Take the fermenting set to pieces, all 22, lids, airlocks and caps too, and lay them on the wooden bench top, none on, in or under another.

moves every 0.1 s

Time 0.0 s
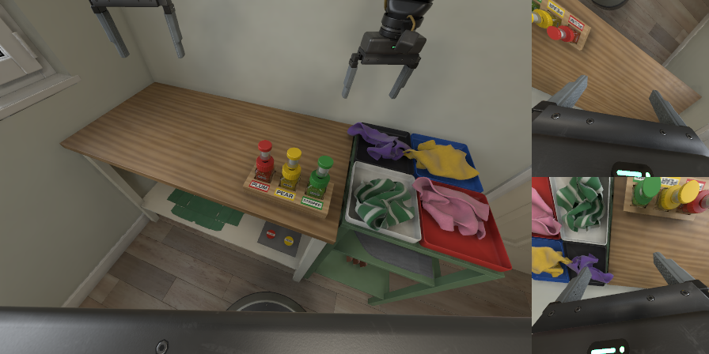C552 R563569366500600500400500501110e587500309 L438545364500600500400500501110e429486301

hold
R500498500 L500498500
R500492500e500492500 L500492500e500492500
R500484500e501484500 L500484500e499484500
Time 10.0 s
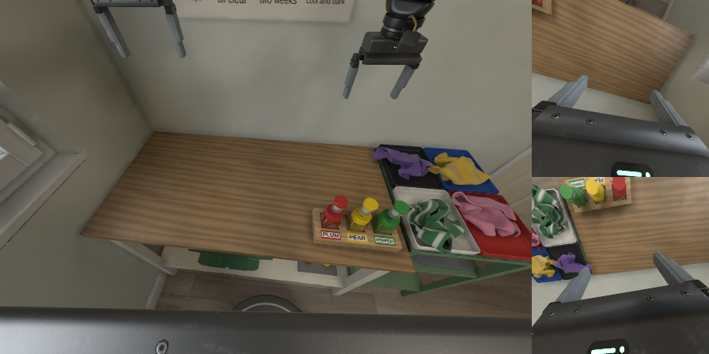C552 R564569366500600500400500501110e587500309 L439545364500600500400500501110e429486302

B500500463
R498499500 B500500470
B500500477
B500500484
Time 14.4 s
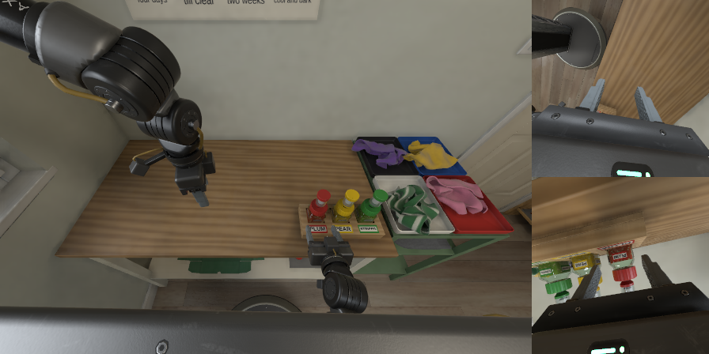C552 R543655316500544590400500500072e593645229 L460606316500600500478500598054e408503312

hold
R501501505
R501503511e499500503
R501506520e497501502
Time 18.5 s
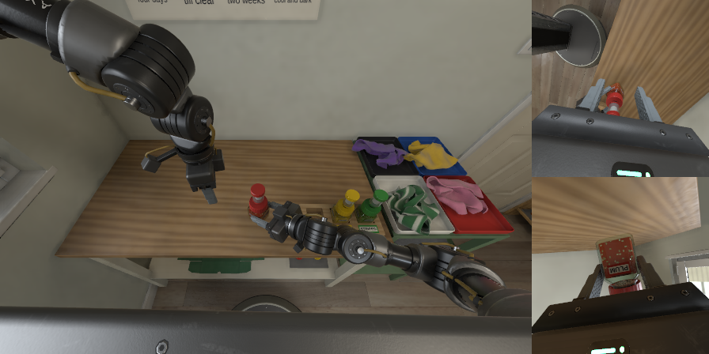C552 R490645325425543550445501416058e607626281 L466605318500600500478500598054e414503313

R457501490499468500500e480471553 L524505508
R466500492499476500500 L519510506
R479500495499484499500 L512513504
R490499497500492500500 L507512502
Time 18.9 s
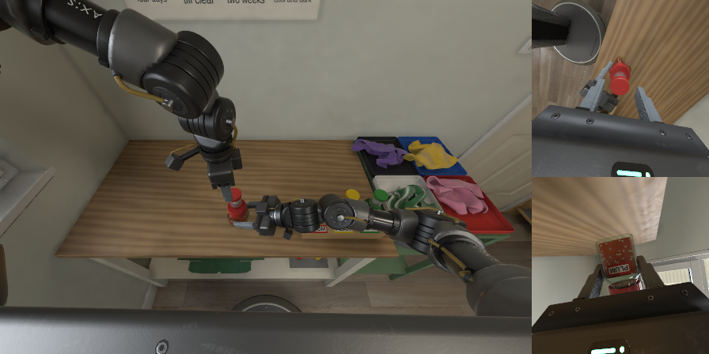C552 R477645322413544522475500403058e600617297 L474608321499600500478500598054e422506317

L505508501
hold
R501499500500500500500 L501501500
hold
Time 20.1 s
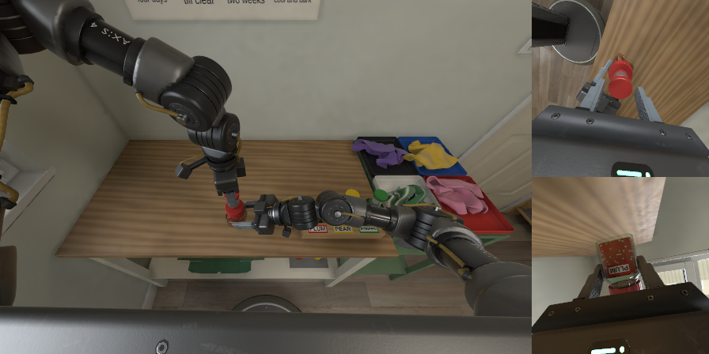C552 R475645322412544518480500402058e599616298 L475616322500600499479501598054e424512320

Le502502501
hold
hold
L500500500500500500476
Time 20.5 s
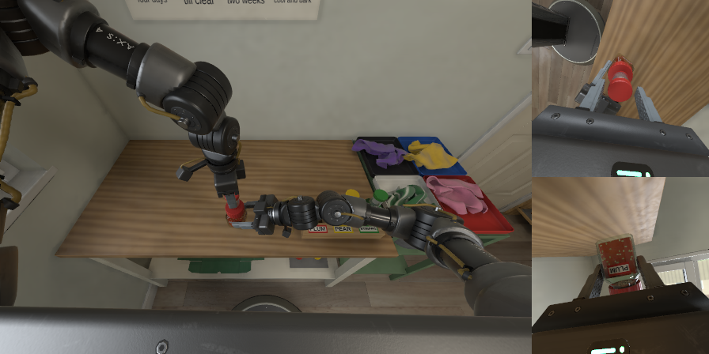C552 R475645322412544518480500402058e599616298 L475618322500600499479501598054e424512321

hold
hold
hold
hold
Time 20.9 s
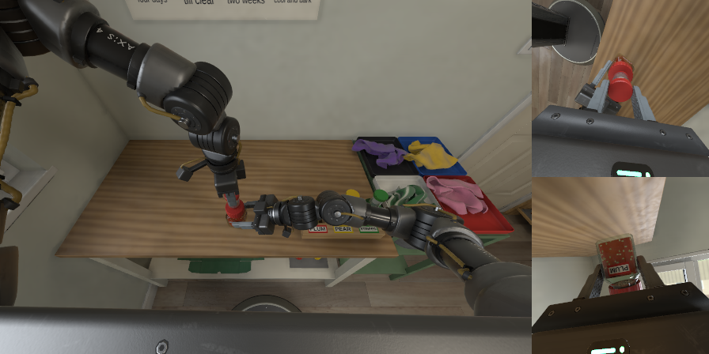C552 R475645322412544518480500402058e599616298 L475618322501600499479501598040e424513321

hold
L500499500
L500498500
L500496500
L500491500
L500486499
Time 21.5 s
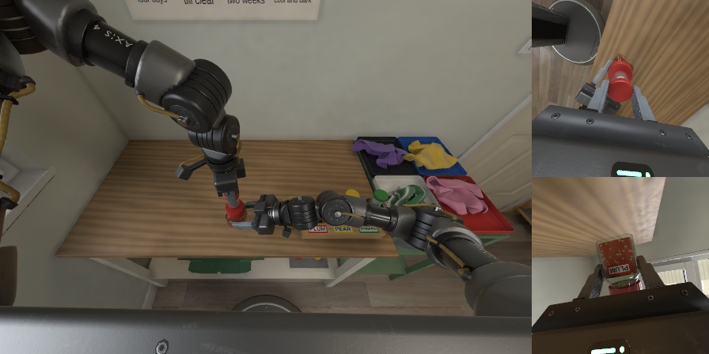C552 R475645322412544518480500402058e599616298 L475617322500600499479501598039e424511320

L500486499
L500489500
L500494500
hold
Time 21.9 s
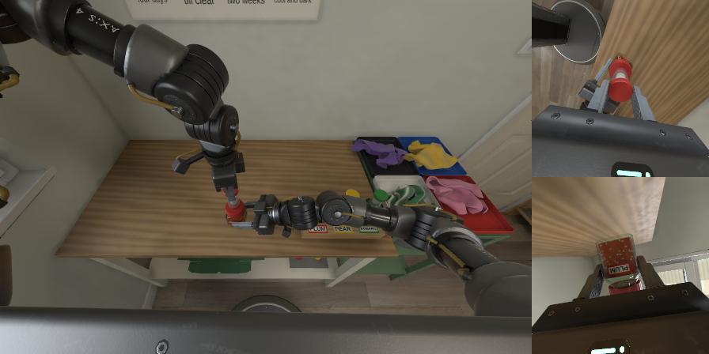C552 R475645322412544518480500402058e599616298 L475612322500600499479501598039e423509319

hold
L492499497
L483499494
L468499490
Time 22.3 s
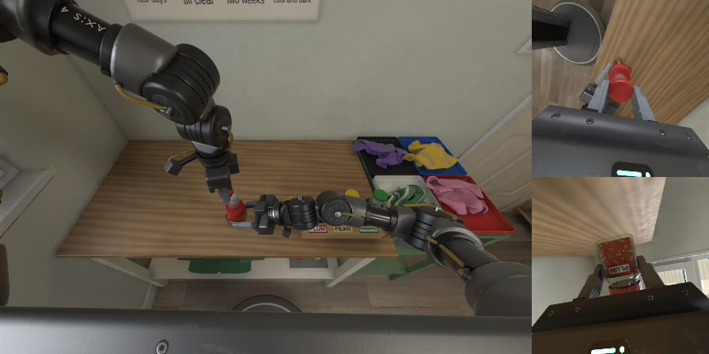C552 R475645322412544518480500402058e599616298 L471612320501600500479501598039e419508318

L459503488
L461515488e468509497
L470530491e481520505
L483545495500500501500
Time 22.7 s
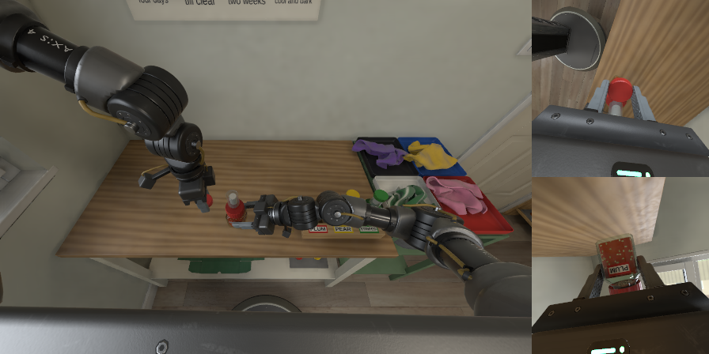C552 R476646322412544518480500402058e600616298 L457620317501600499479501598039e408512317

L492555497
L496559498e502557522
L496560499e498563518
L495560498e492567513
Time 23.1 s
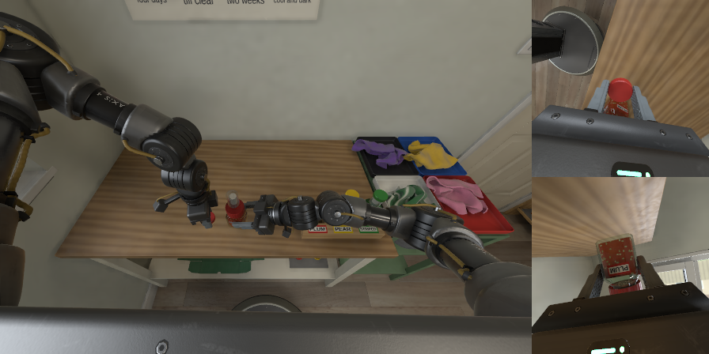C552 R475646322412544518480500402058e599616298 L455644316500600499479501598039e407534325

L493559498e489568506
L492554497e490557502
L492550497e488553497
L494537498e488543494
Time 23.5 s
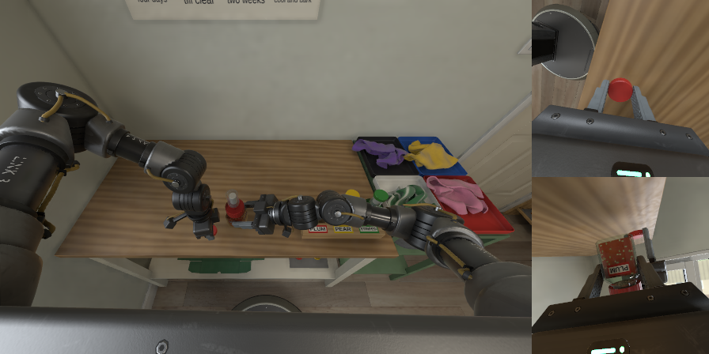C552 R475645322412544518480500402058e599616298 L452663315500600499479501598039e403558326

L495528497
L498517499
L500509500
L501504500
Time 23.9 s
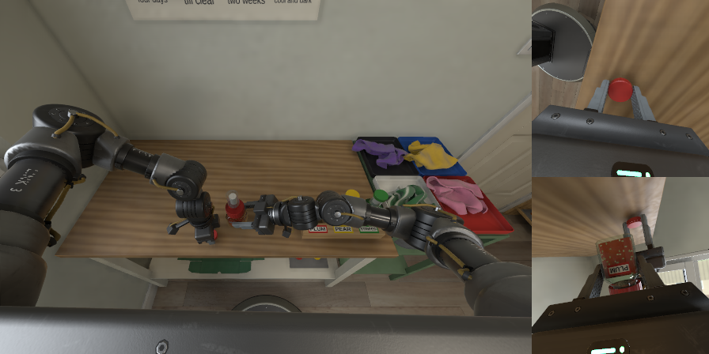C552 R475646322412544518480500402058e599616298 L451672314500600500479500598039e401568325

hold
hold
hold
hold
L500501500
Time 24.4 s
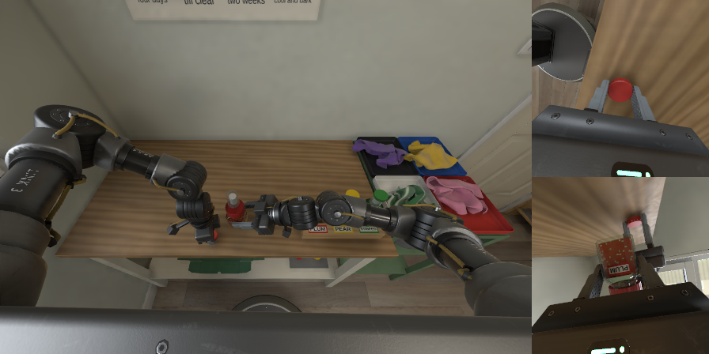C552 R475646322412544518480500402058e599616298 L451672314500600500479500598039e401568325

L500502500
L500503500
L500503500
L500503499
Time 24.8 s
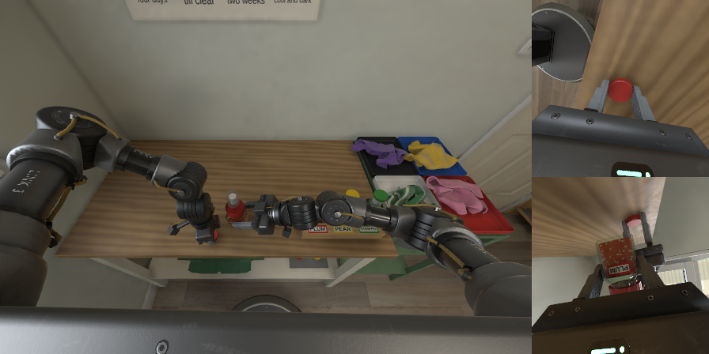C552 R475646322412544518480500402058e599616298 L451673315500600500479500598039e401569324

L500502499
L500502500
L500500500
hold
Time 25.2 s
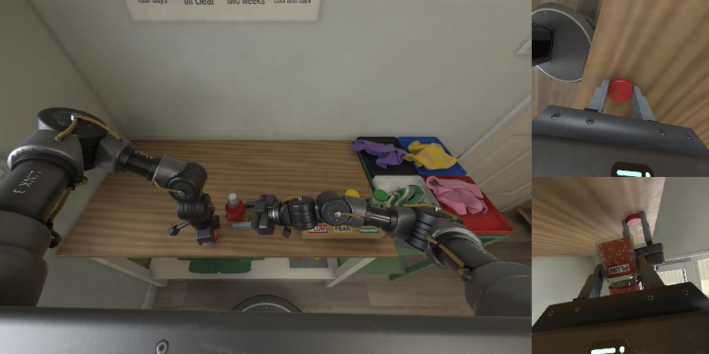C552 R475646322412544518480500402058e599616298 L451674315500600500479500598039e401569324

hold
hold
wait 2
L501500500500500500514
L501500500500500500511
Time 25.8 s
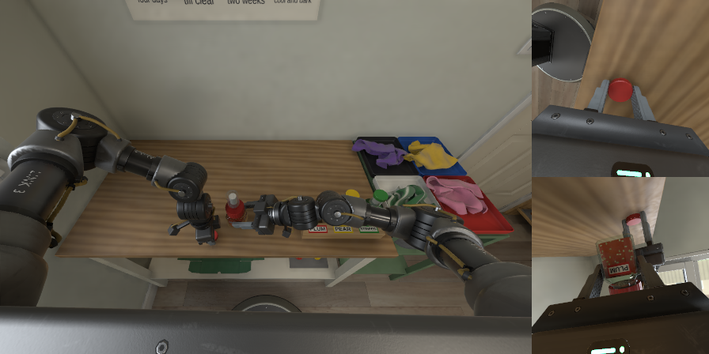C552 R475646322412544518480500402058e599616298 L451674314500600500479500598039e401569324

hold
hold
hold
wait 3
L500495499
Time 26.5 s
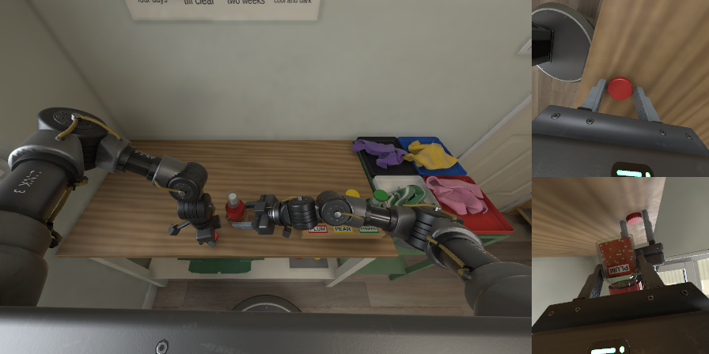C552 R475646322412544518480500402058e599616298 L451674314500600500479500598050e401569324

L500488499500500499500
L500477500501500497500
L501470501502500493504
L503467500503500484500
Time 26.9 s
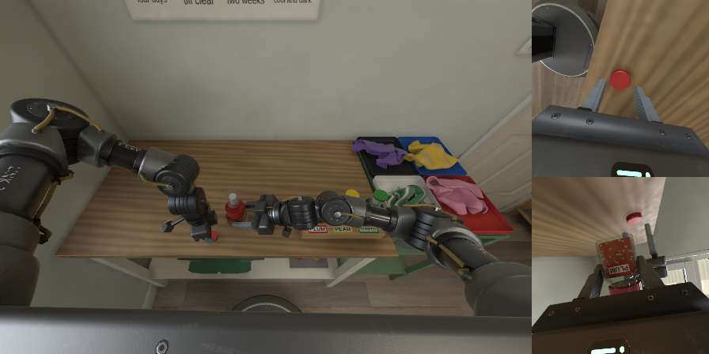C552 R475646322412544518480500402058e599616298 L451664315507600502479500598050e396564323

L504467500505500475500
L504467501507499468500
L504466502508499464500e417508429
L504465502508500463500e428513423
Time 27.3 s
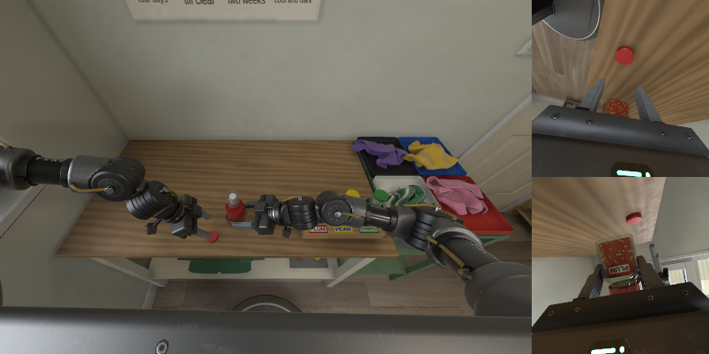C552 R476646322412544518480500402058e600616298 L454651315548587510478500598054e368564303

L505462502509500462500e444514425
L504461502509499462500
L503461503509499462500
L505464504509500462500
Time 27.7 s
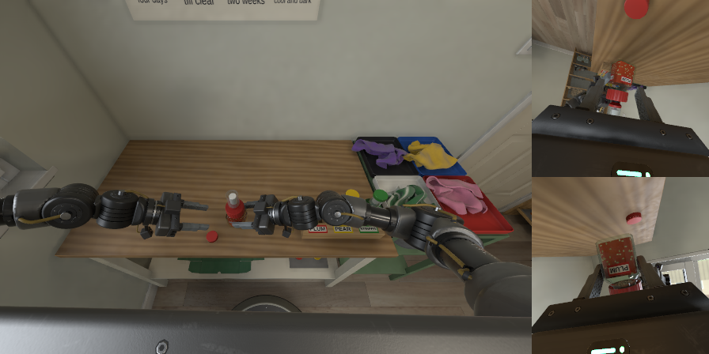C552 R475646322412544518480500402058e599616298 L455636316584551519478500598054e349569277

L509466506509500461500
L516475507509499461500
L522485507508499462500
L524495506508499463500e530559519
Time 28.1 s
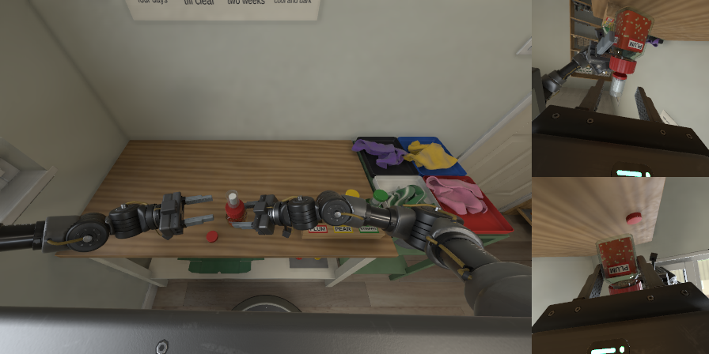C552 R475646322412544518480500402058e599616298 L462626319597500522478500597054e351581274

L523500505508499466500
L518502502506499474500
L512502500504499482500
L506501500
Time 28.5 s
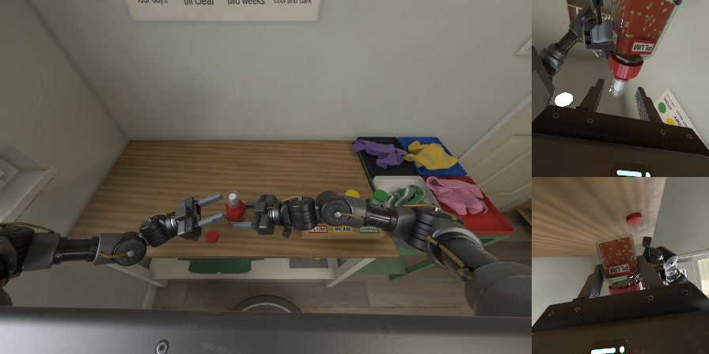C552 R475646322412544518480500402058e599617298 L468627320592467522477500597054e363602278

L503501499501500496500
hold
hold
hold
L505498502
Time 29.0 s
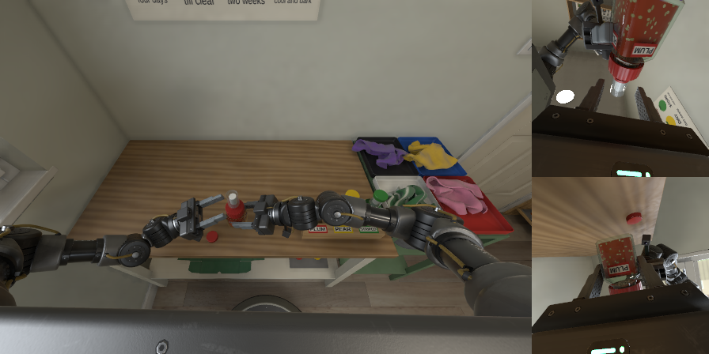C552 R475646322412544518480500402058e599617298 L468627320591465522477500597054e365604278

L511496503
L517494505
L520493505500500501500
L519493504
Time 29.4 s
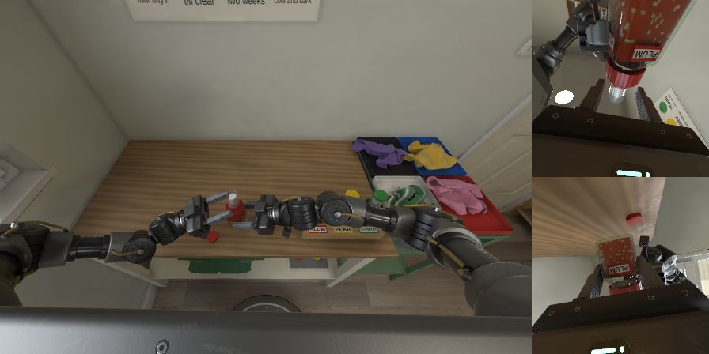C552 R475646322412544518480500402058e599617298 L474625322591466522477500597054e367605281

L515494503
L508497502
hold
hold
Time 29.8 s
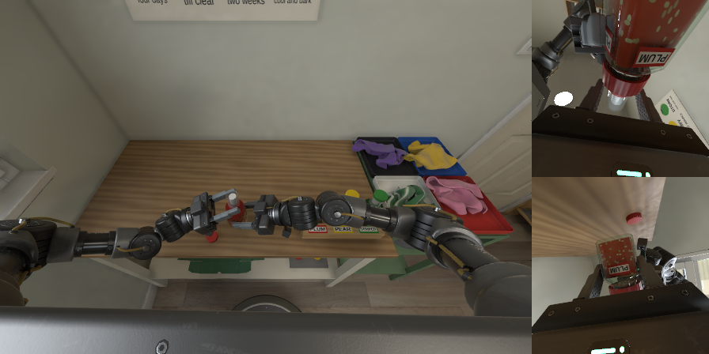C552 R475646322412544518480500402058e599617298 L478624323592466522477500597054e369606283

L500500499500500500469
hold
hold
hold
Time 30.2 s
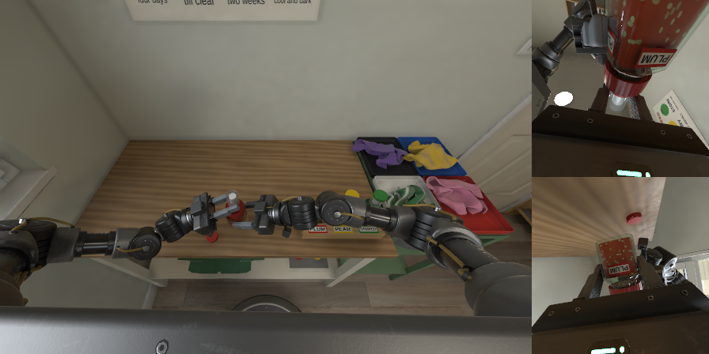C552 R475646322412544518479500402058e599617298 L478624323592466522477500597034e369606283

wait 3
L500498500
L500495500
L500490500
L500485500
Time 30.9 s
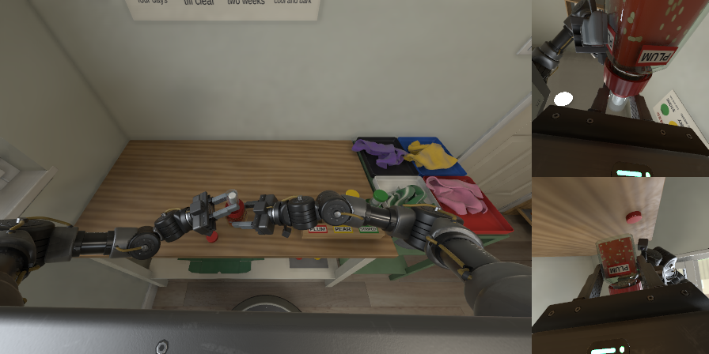C552 R475646322412544518480500402058e599616298 L478622323592466522477500597033e368605283

L500485500e495491504
L500488500e496492504
L500493500
hold
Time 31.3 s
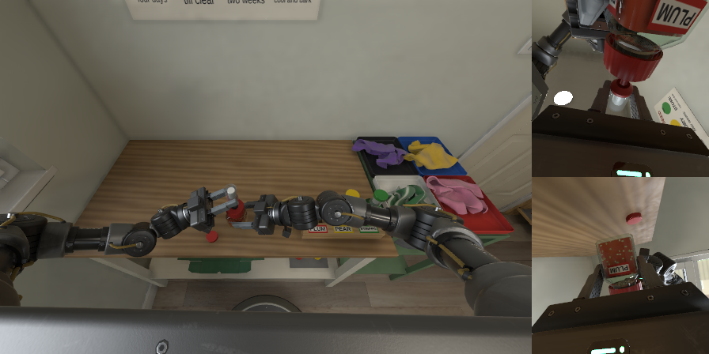C552 R475645322412544518480500402058e599616298 L478617323592466522477500597033e367602284

hold
hold
L492499498
L482498496
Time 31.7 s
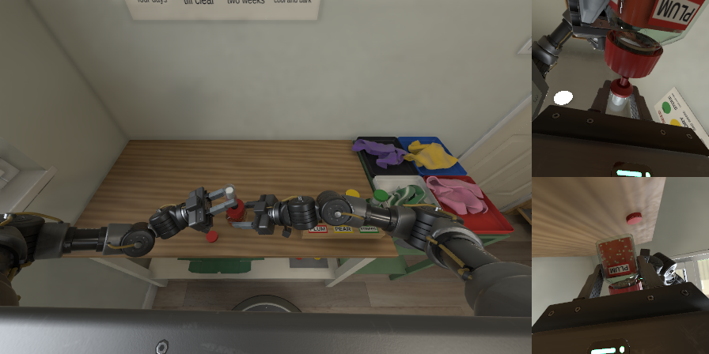C552 R475645322412544518480500402058e599616298 L477617323592466522477500597033e366601284

L469497495501500501500
L460498497503500503500
L463504511508500508500
L475511528514499513500
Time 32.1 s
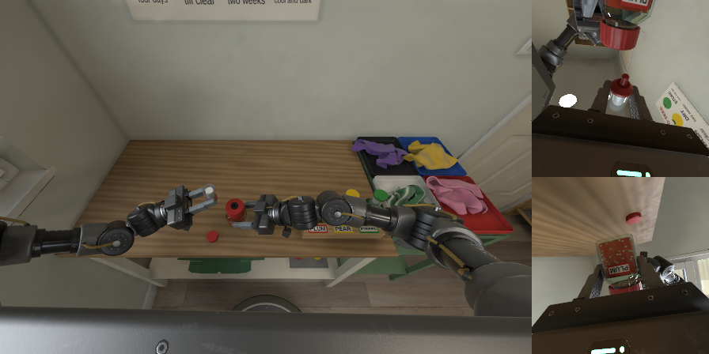C552 R476645322412544518480500402058e599616299 L462617325594472520477491597033e358594278

L487517545520499518500e504481522
L493521554523499521500e511481531
L495523558524499523500e515481535
L494524558524499523500e517482534
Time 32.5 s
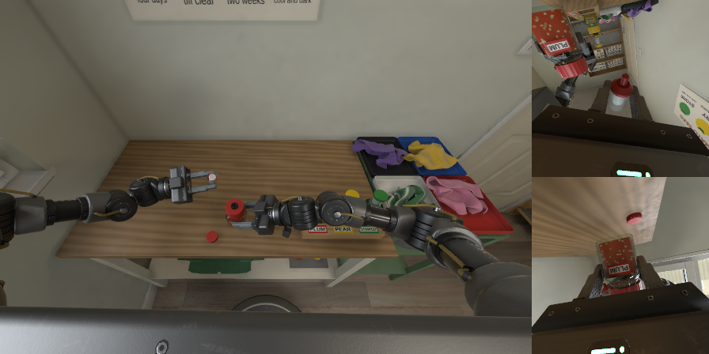C552 R475646322412544518480500402058e599616298 L458626345599494515484455588033e361587288

L494523559524498523500e520483534
L494523558523498523500e523483534
L494523558523498523500
L493524559524498523500
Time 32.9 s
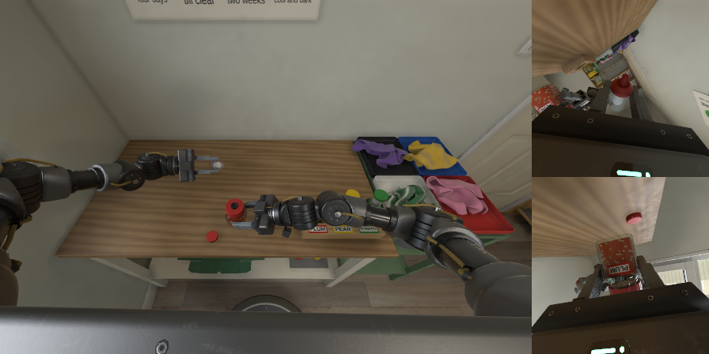C552 R475646322412544518480500402058e599616298 L456634366597516518499430571033e371581302

L492526558524498523500
L491530553524498523500
L490538547524498523500
L489545540524498523500
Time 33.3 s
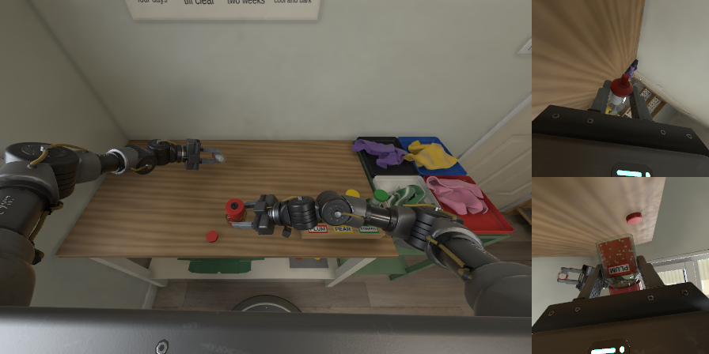C552 R475645322412544518480500402058e599616298 L451649390586540530526412540033e384581313

L490547531523498523500
L491542523523498522500
L496530511521499520500e507504501
L500519501519499519500e495498499
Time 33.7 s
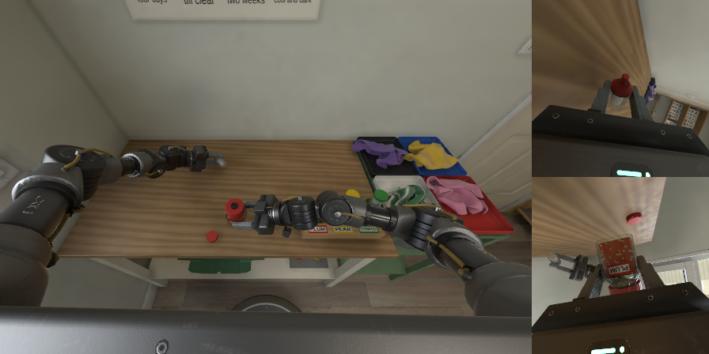C552 R475646322412544518480500402058e599616298 L449663399572552546552416514033e393586316

L503510496519499519500e488492496
L504505494519500519500e488493496
L504501494518500519500e490495497
L505500494518500519500e491499495
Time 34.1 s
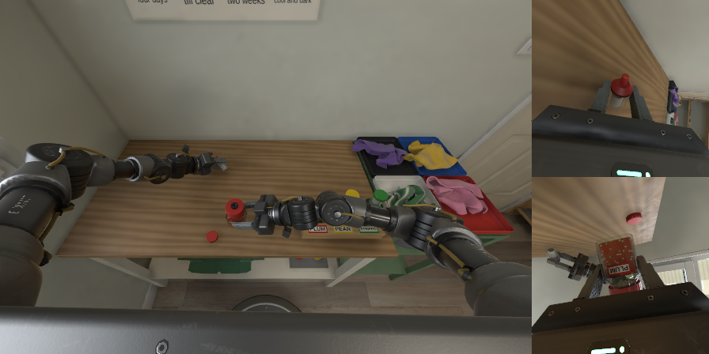C552 R475646322412544518480500402058e599617298 L450665397557556560573432494033e388583315

L505498495518500519500
L505498495518500518500
L506498494519500518500e501508498
L506499494519500518500e502514496
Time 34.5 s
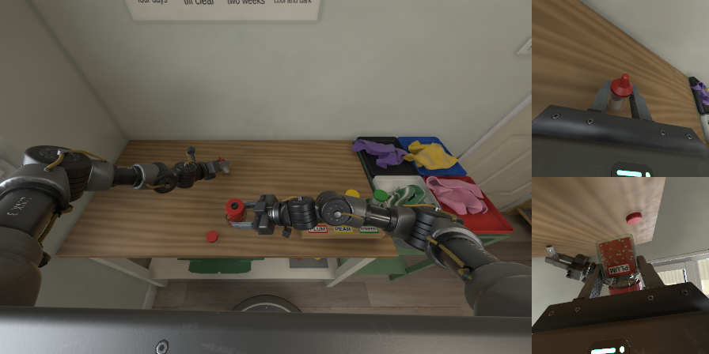C552 R475646322412544518480500402058e599617298 L452664395545552573586453481033e387584314

L506500494518500518500
L506500495518500518500e508518497
L506501494518500518500e509523495
L505500495517500516500
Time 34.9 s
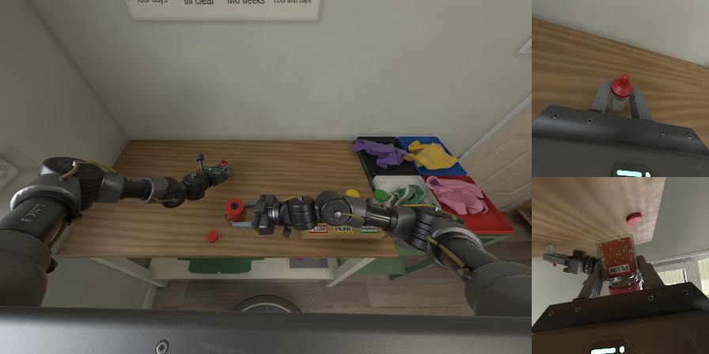C552 R475646322412544518480500402058e599616298 L454664393531541586595487472033e390591312

L504500496514500512500
L502500498509500508500e508514497
L501501498505500504500
L500500499
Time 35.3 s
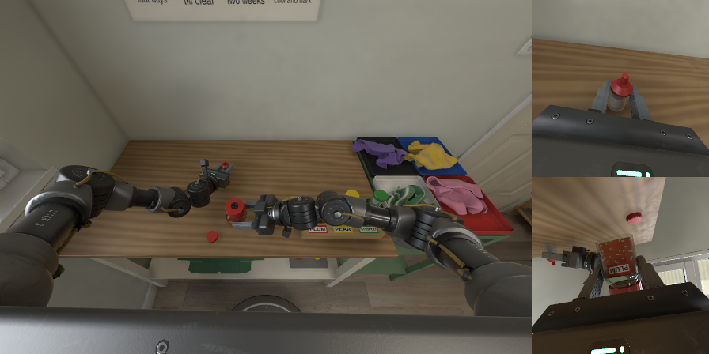C552 R475646322412544518480500402058e599616298 L455665392527534590596499471033e393597311

hold
hold
L500497500
L500493500
L500486500
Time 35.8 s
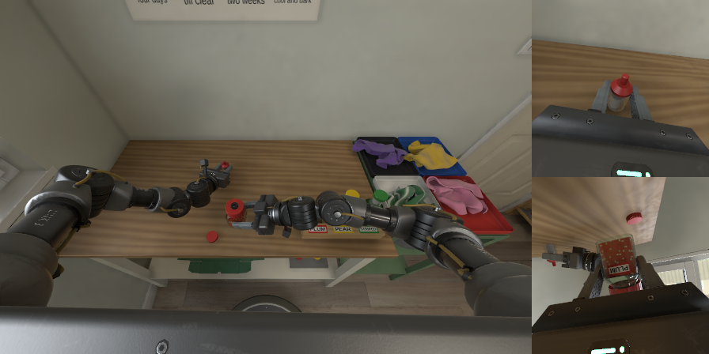C552 R475646322412544518480500402058e599617298 L455664392528534590596499471033e393596311

L500482500500500501500
L500479499
L499480496
L495487489
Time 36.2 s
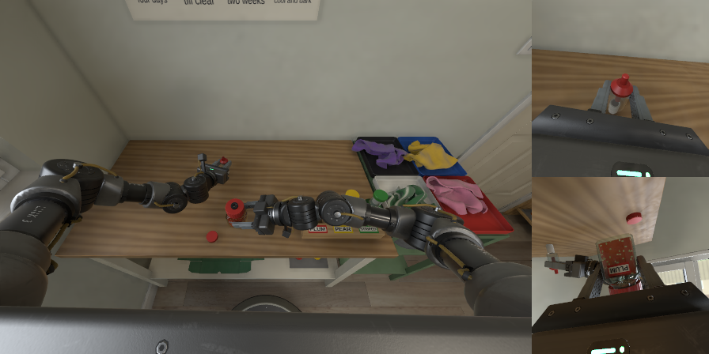C552 R475646322412544518480500402058e599617298 L455656391527534590596500471033e389591312

L492494482
L488503475e483510484
L488509474
L491516479
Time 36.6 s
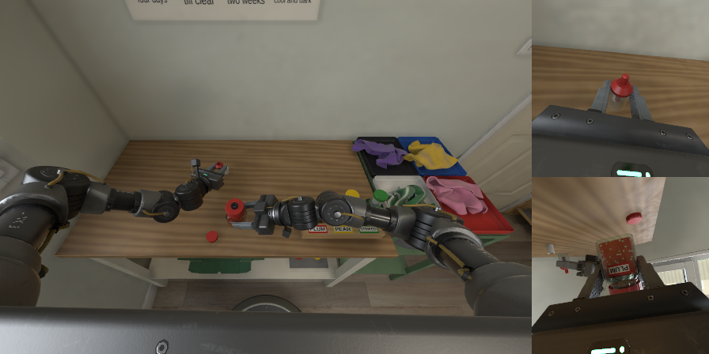C552 R475646322412544518480500402058e599617298 L451657382527534590596500471033e383593306

L495519488
L499520495
L500516499
L500511499
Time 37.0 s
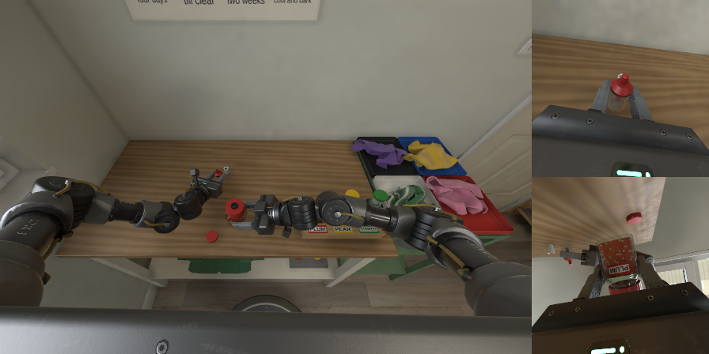C552 R475646322412544518480500402058e599616298 L450664379527534590596500471033e384599304

L500507499500500500517
hold
hold
hold
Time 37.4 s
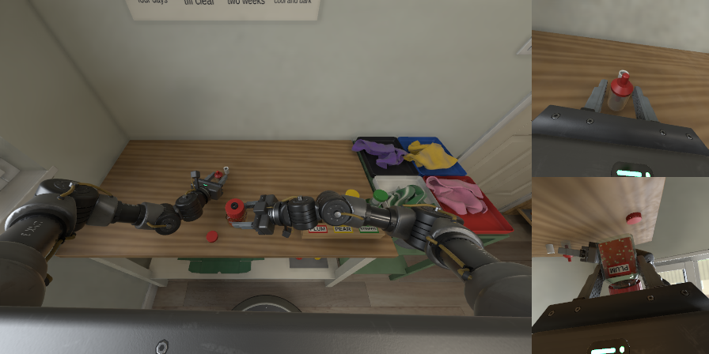C552 R475646322412544518480500402058e599617298 L450666379527534590596500471050e385600304

hold
hold
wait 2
R500502500 L499497496
R500507500 L497494492
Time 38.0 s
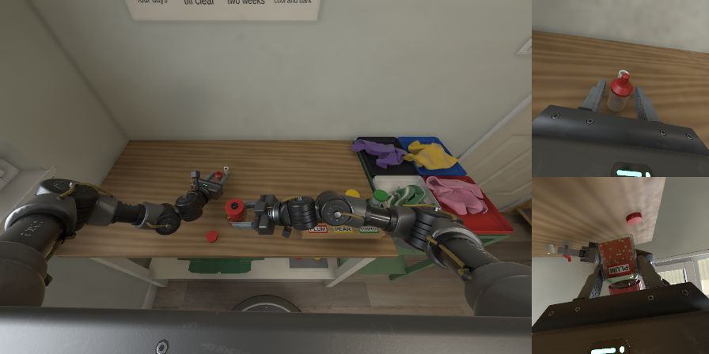C552 R475646322412544518480500402058e599617298 L450665379527534590596500471050e384600304

R500513499 L495489486498500500500
R500518499 L495484482495500501500
R500521500 L496480484488500503500
R501522499 L498476488481500505500e480447511
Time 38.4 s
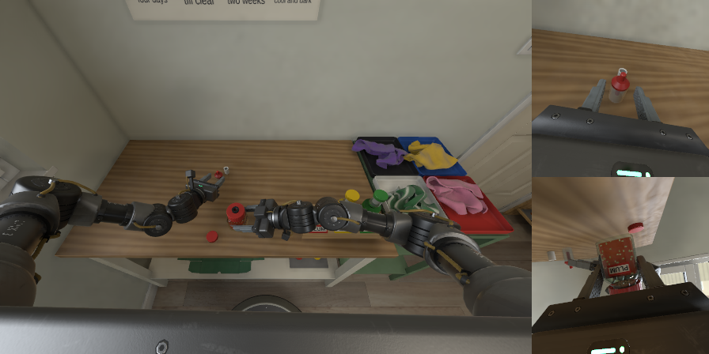C552 R475652322412544518480500402058e598620295 L448661373527539588596500471050e378593303

R501518500 L499475493479500507500e486437516
R501514500 L499478495480500507500e496443517
R500509500 L498481496480500507500
R500508499 L498481496479500507500
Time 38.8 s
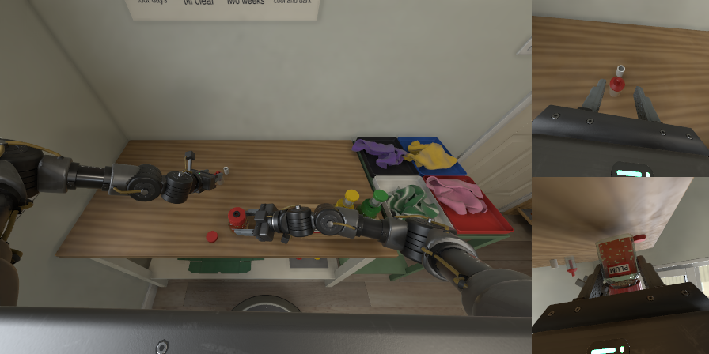C552 R475659322412544518480500402058e597622293 L448651370523565572596499471050e375571309

R500508499 L500478492474500508500
R501508500 L502476487470499510517
R501505500 L507475479466499511500
R501503500 L511478470465499512500e551455526
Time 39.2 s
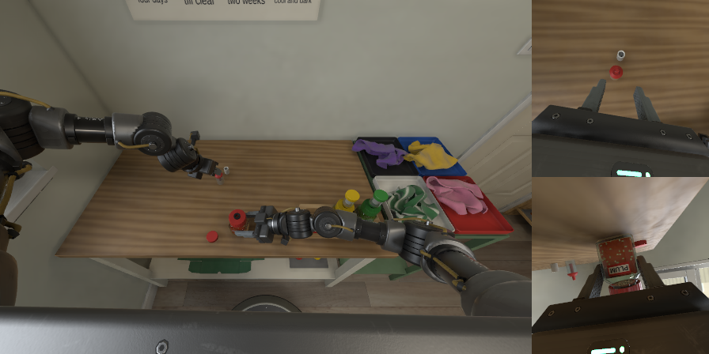C552 R475663322412544518480500402058e597624292 L448643366515586548595499470050e386553318

L515480464466503513500
L516483463471510512500
L518489466480525510500
L517495471489539507500
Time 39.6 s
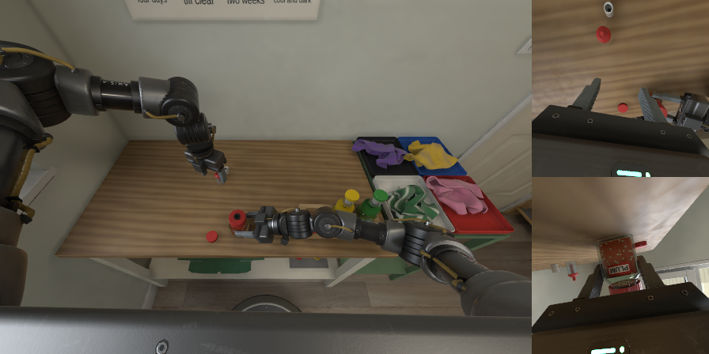C552 R475663322412544518480500402058e596624291 L455636351502600505590500456067e403542325

L516498474495550504500
L516500475498554501500
L517501475499556500500e513491502
L516501476500556500500e514490502
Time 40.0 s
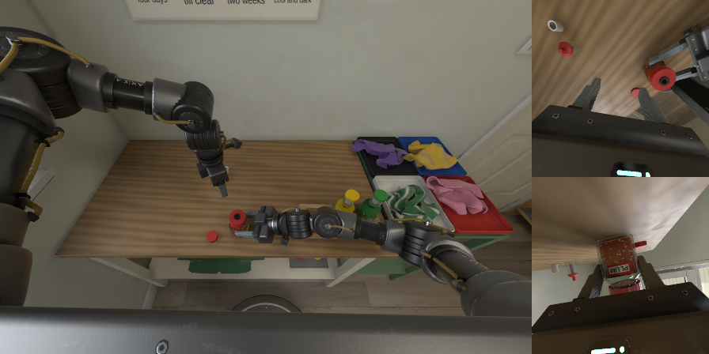C552 R475663322412544518480500402058e597624292 L462635341500600500537500407067e410538327

L517500476500557500500
L516501476500556500500
L516502477499556500500
L515502477499556500500
